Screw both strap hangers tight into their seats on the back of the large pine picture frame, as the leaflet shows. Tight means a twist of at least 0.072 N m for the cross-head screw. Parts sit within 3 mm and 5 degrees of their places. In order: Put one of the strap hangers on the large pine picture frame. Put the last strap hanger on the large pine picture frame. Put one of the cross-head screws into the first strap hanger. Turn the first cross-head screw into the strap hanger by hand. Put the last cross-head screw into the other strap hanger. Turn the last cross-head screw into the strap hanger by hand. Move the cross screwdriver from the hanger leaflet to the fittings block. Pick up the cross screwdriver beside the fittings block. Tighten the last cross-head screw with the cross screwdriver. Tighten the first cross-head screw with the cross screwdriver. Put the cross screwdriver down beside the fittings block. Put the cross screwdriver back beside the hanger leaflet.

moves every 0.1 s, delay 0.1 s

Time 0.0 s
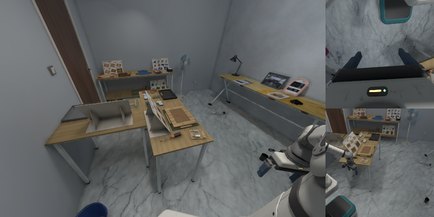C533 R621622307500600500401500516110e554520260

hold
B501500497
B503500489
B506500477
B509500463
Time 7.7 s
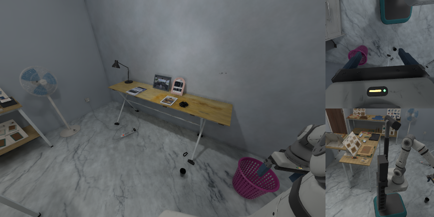C533 R621622307500600500401500516110e554520258

B543502570
R499500501 B546503577
B547503585
R500500500 B550505592
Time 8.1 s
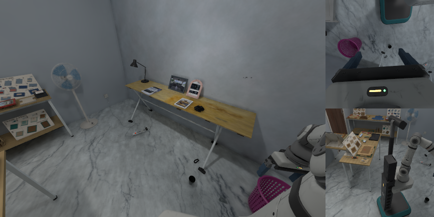C533 R620622307500600500401500516110e553520260

B553507595
B555507598
B556507602
B560511601
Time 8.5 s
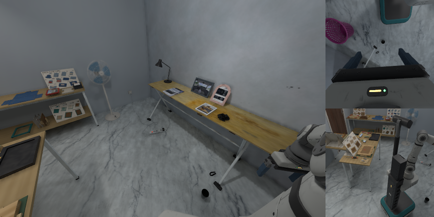C533 R620622308499600500401499516110e553520258

B559508597
B556507598
B559513589
B560513586
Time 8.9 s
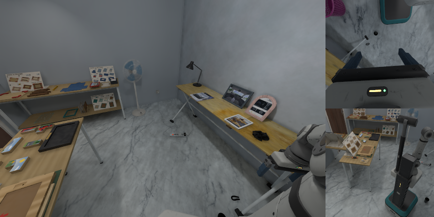C533 R620622308499600500401499516110e553520261

B557509583
B560513580
B559515578
B555510573
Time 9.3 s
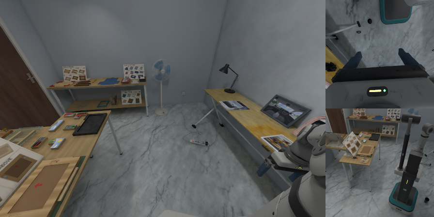C534 R621622306500600499401500516110e556520258

B553512572
B550516565
B545513568
B543515567
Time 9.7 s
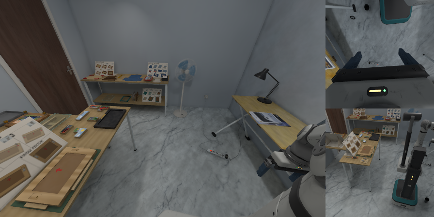C533 R621622307500600500401500517110e554520260

B542519557
B537518556
B534518553
B532522540
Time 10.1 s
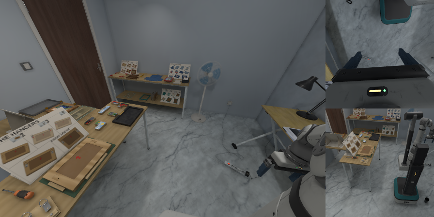C533 R620622308499600500401499516110e552520262

B528521538
R501500497 B525520532
B523523522
B519522516
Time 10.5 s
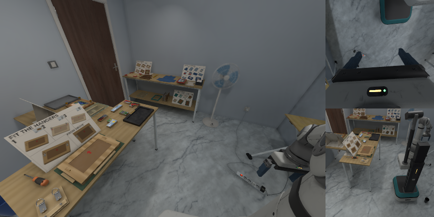C533 R621622307500600500401500516110e554520260

B514522511
B510523501
B507523498
B507523501
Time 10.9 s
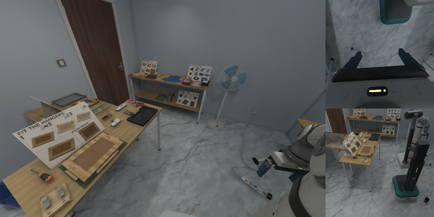C533 R621622307500600500401500516110e554520260

R501500499 B509523508
B511523518
B514523526
R500500500 B517523534
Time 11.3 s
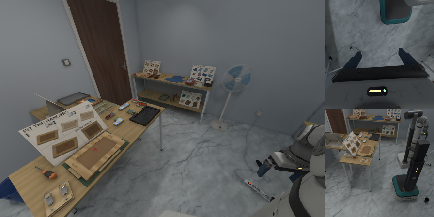C533 R621622307500600500401500516110e554520260

B520523540
B522522547
R500500500 B525522555
B527523565
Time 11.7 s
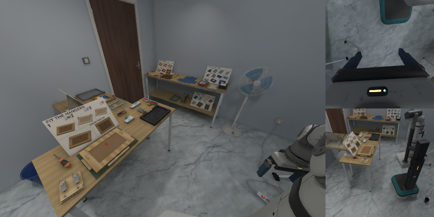C533 R620622307500600500401500516110e553520261

B529522570
B530521575
B534524581
B535523587
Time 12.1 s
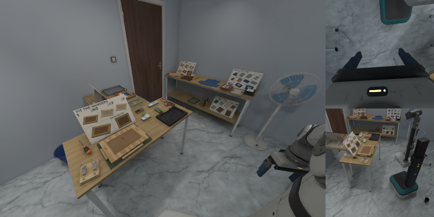C533 R620622308500600500401500516110e553520261

R499500502 B532518583
B534521583
B535524583
B531518580
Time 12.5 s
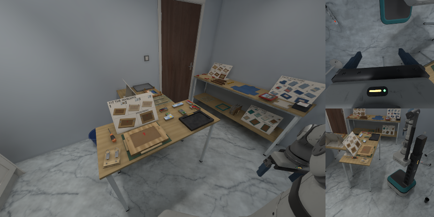C534 R621622306500600499401500516110e556520258

B532520584
B534525580
B530520581
B528520582
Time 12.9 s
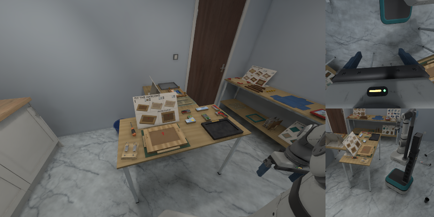C534 R621622307500600499401500517110e554520259

B529525572
B525523572
B522522569
B522527559
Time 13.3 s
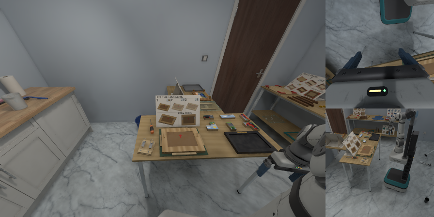C533 R620623308499600500401499516110e552520263

B518525555
B513523549
B512527537
R497500503 B509528530
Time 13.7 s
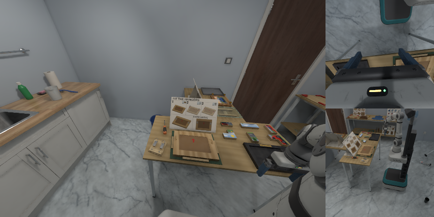C533 R620622308500600500401500516110e553520261

B505526524
R503500495501500500500 B504528515
B503529510
hold
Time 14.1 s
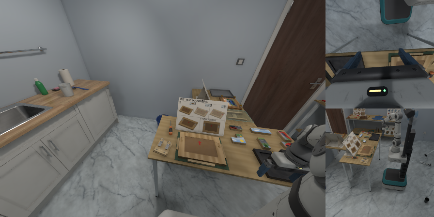C534 R621622307500600500401500516110e554520260

hold
hold
hold
hold
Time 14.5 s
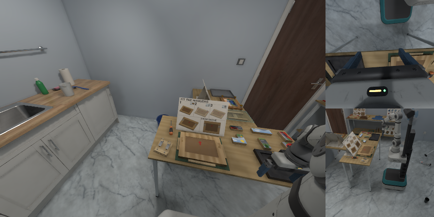C533 R621622307500600500401500516110e553520260

hold
hold
hold
hold
R496501503 B500500500
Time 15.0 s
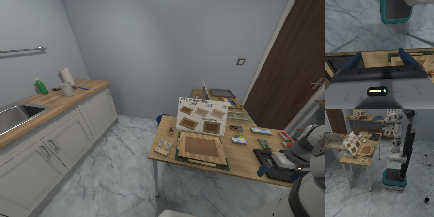C533 R620622307500600500401500516110e553520260

R492502507500500500497
R485502510500501500500
R480503513500501500495
R475505518500501500500
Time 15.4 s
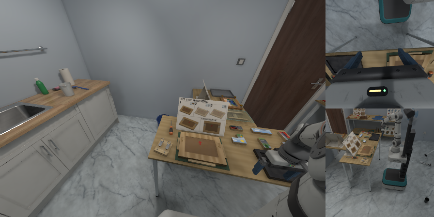C533 R615623311500600500402500517105e552520260

R472507522500501500497
R471508525500502500500
R471508524501502501497
R471508524501502501500
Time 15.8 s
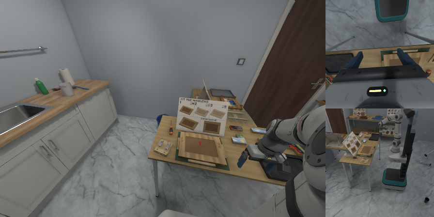C533 R603627320500600500402500520099e551520260

R472508524501501500497
R472507524500501500500
R472506524500502501500
R473506524
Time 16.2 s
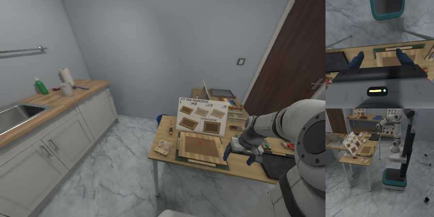C533 R591630330500600500402500522096e552520263

R472507524501501501495
R472507524501502500500
R471507524500502500497
R471507524
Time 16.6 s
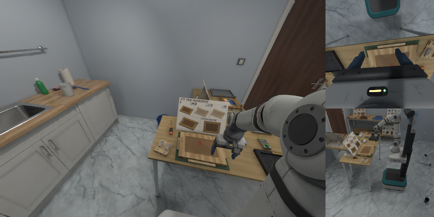C533 R579633340501600500403501524088e552521269

R470508524500501501497
R470507523501502501500
R470506523
R470506523501502500500
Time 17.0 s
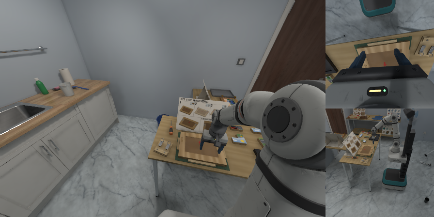C533 R566636350500600500404500526085e551522276

R471506524500502500495
R471506524
R472506523500501501500
R475506520
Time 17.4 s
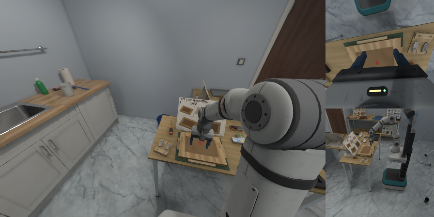C533 R554638360500600500404501529080e549524285

R480505518501501501497
R485503513
R489502508500501500500
R493501504
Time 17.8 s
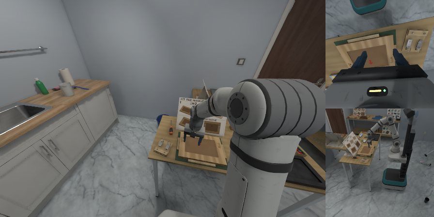C533 R547640365500600500405500530077e547526291

hold
hold
hold
hold
R496502502500501500503
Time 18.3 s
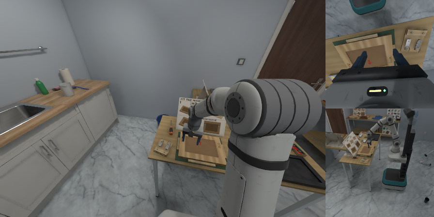C533 R546640366500600500405500530077e547526291

R492505504500501500495
R486509507500501500500
R482511509500502500489
R478514512500503500500
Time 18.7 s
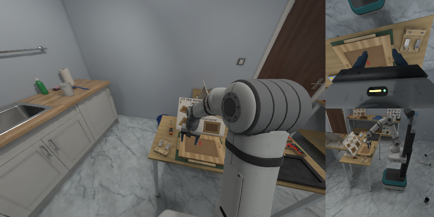C533 R542643368500600500405500531068e545528295

R474517514501503500494
R472518515501503501500
R471517515500504501495
R471518516500504500500
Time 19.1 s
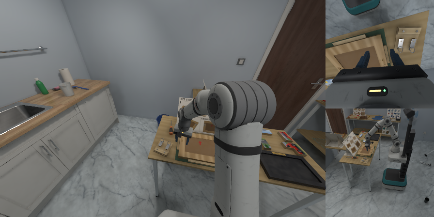C533 R531650373500600500407500536056e540532304

R470520516500503500494
R470520516500503500500
R471518515500504500497
R475516513501503501500
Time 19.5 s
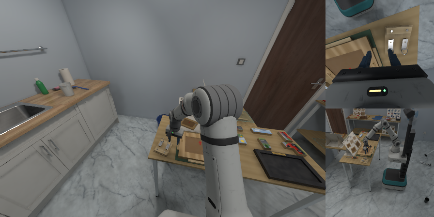C533 R519658380501600500409501541046e533539313

R480514510501502501500
R485510507500502500500
R489506505
R494503502
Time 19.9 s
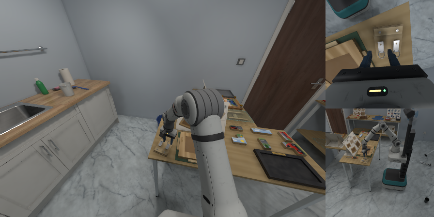C533 R511663384501600500410501544046e529543317

R498500501501500501503
hold
hold
R500500500500500500495
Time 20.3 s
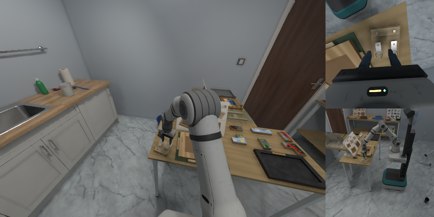C533 R510664384500600501410500544049e529543317

hold
hold
hold
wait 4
R501502500
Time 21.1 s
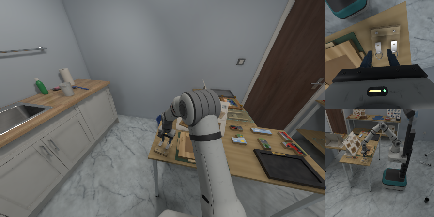C533 R510664384500600501410500544044e529543318

R502504500
R502508500
R502511501
R502515501
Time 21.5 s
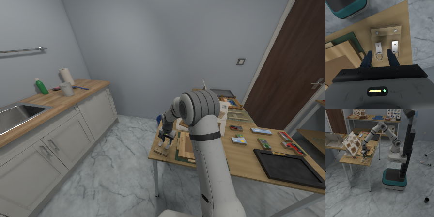C533 R510667385500600500410500544044e529544319

R501517501
R501518501
R502517501500499500500
R503514502
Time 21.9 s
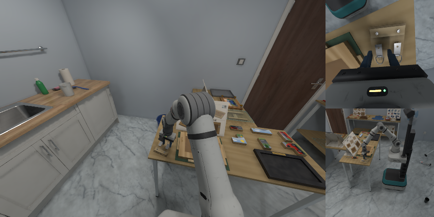C533 R511674385500600500410500544044e528548323

R502512501
R502509500
R502506500
hold
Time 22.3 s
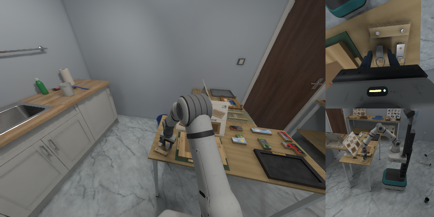C533 R512678385500600500410500543044e528550325

R500501500
hold
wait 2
R500501500
R500502500500500500494
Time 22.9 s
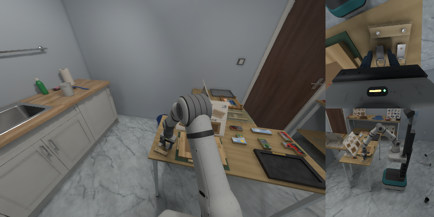C533 R512679385500600500410500543044e528550326

hold
hold
hold
R499500500500500500494
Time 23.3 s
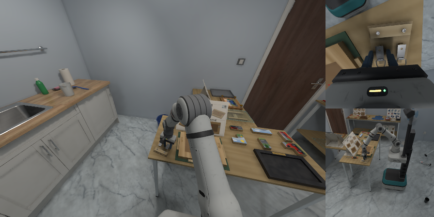C533 R512679385500600500410500543038e528551326

hold
R500500500500500500494
hold
R500500500500500500494
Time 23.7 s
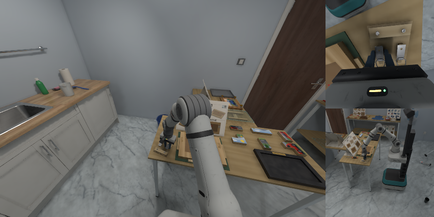C533 R512679386500600500410500543026e528551326

hold
R500499500500500500494
hold
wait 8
R500495499
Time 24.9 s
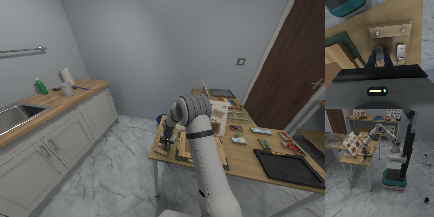C533 R512679386500600500410500543021e528551326

R499490499
R499483500
R501478500
R509474500
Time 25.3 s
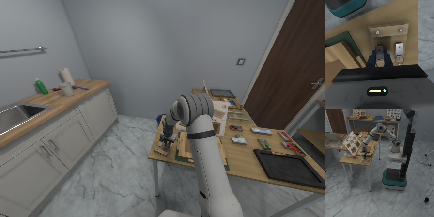C533 R512673385500600501410500543021e529547323

R518473498
R524476498
R527481498
R531490499499498499500
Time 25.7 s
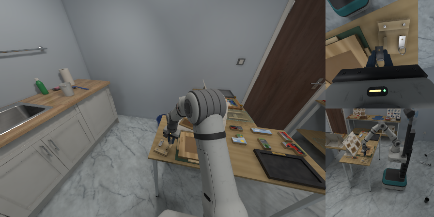C533 R521663385499600501410499543021e535542317

R534497500499497499500
R536500501500497500500
R536500501500498500500
R535500500500498499500
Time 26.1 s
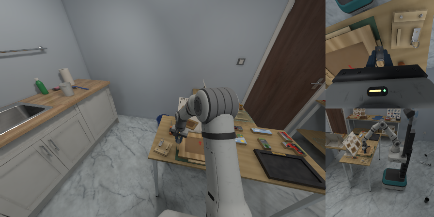C533 R535662385500600500408500540021e542541317

R534501500500497499500
R534499499500497500500
R535498499500497500500
R536498501500497500500
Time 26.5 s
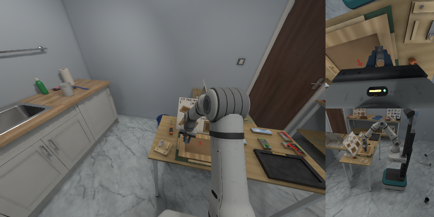C533 R550662385500600500407500536021e548540317

R536499502500497499500
R535498501500498499500
R534497500500498500500
R534497500500497500500
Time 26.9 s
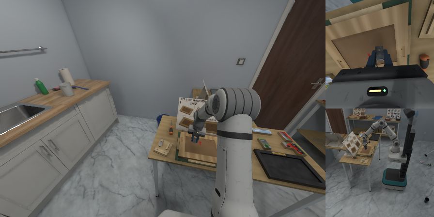C533 R565661386500600500405500532021e555541317

R536498499500497500500
R536499499500497500500
R536500500500497500500
R536500501500497499500
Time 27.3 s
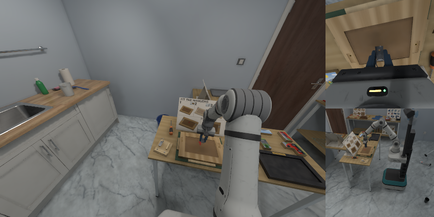C533 R580661386499600500404500528021e563542317

R536500501500497499500
R535499500
R535500499500498500500
R535500500500497500500
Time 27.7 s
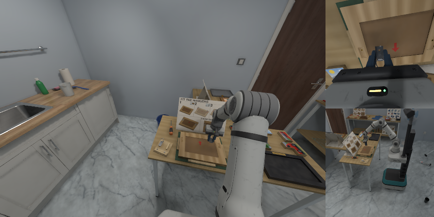C533 R594661386500600500403500525021e570545318

R533499501501497500500
R529500501500498499500
R525501500500498499500
R520501500
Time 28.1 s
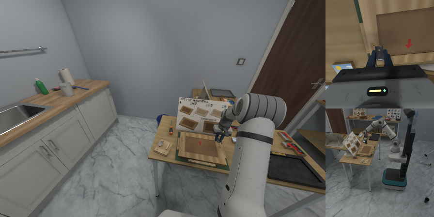C533 R607661387500600500402500521021e576547319

R514500500500499500500
R507500500
R502500500
hold
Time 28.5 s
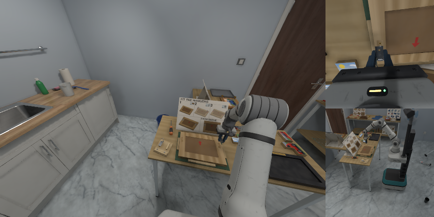C533 R611661387500600500402500520021e578548319

hold
R500499500
hold
hold
R500499500
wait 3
R499502500
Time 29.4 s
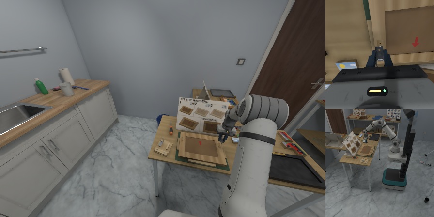C533 R611661387500600500402500520021e578548319

R499505500
R499509500
R499512500
R499516500
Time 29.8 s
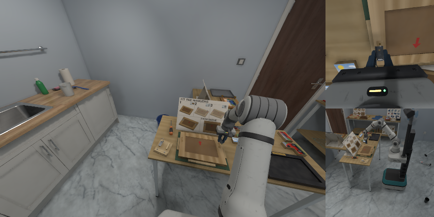C533 R610665387500600500402500520021e578550320

R499518500
R499518501
R500515501
R500511501
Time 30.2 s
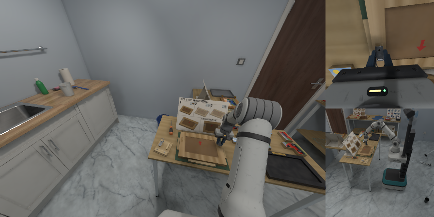C533 R610672387500600500402500520021e580553323

R500507501
hold
hold
R500500500
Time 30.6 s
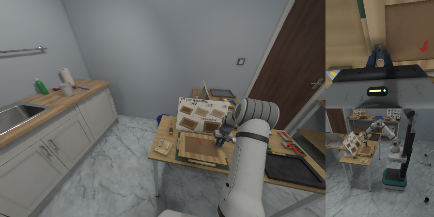C533 R610674388500600500402500520021e580554324

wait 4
R501501499
R501502498
R501502498
R500502499
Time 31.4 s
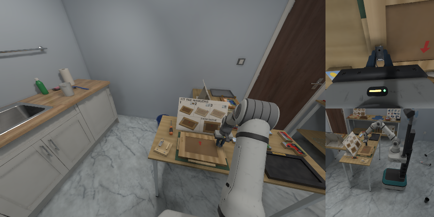C533 R610675387500600500402500520021e580555324

hold
R500501499
R500501499
hold
